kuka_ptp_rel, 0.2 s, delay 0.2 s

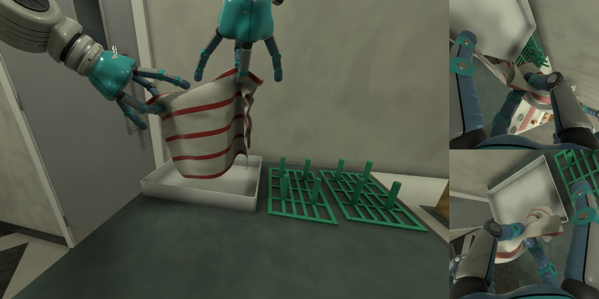R joints 98 27 -69 93 65 -85 -103, 526 18 300, 59 10 -80, -79 -13 -60, 0, tips 0 -8 121, 76 0 122, 0 4 118, -75 0 121. L joints 115 68 -127 111 -32 4 10, 531 178 240, 49 -61 -62, 84 15 51, 0, tips 0 9 122, 75 0 122, 0 -1 117, -76 0 122. Torso joints 500. Base. Head 6 20. Camera 169 9 285, 93 9 -34, 10 -100 0

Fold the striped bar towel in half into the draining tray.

R: PTP_REL {A1 -0.42, A2 -0.43, A3 -0.40, A4 -0.26, A5 -0.57, A6 0.42, A7 0.21}
L: PTP_REL {A1 3.64, A2 -2.21, A3 -3.43, A4 -1.29, A5 -0.94, A6 1.49, A7 0.65}
